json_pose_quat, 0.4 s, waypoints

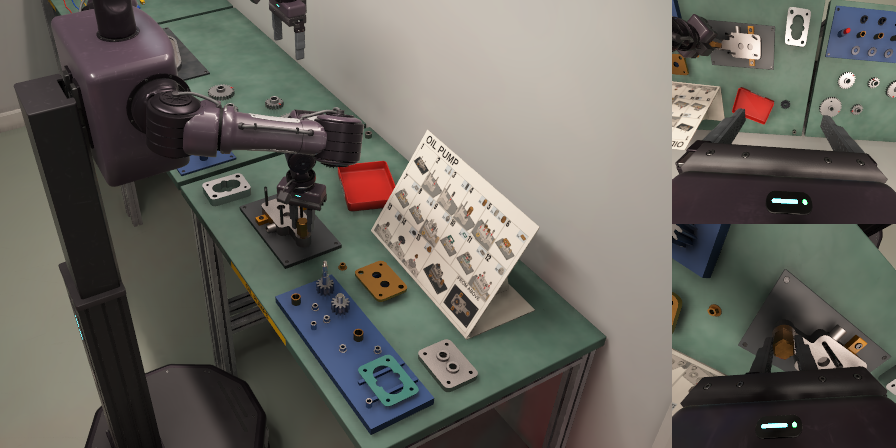R 395 -81 49, 0 0 -100, -66 75 0, 30. L 503 185 391, 0 0 -100, 0 100 0, 110. Base. Camera -247 -1406 1256, 37 68 -63, 87 -49 0
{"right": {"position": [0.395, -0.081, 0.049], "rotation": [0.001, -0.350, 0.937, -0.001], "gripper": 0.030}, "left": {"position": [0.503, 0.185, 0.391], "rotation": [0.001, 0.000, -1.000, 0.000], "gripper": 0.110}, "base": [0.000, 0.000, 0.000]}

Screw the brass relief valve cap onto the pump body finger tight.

{"right": {"position": [0.394, -0.081, 0.050], "rotation": [0.000, 0.119, 0.993, -0.001], "gripper": 0.000}, "left": {"position": [0.503, 0.184, 0.392], "rotation": [0.000, 0.000, -1.000, 0.000]}}
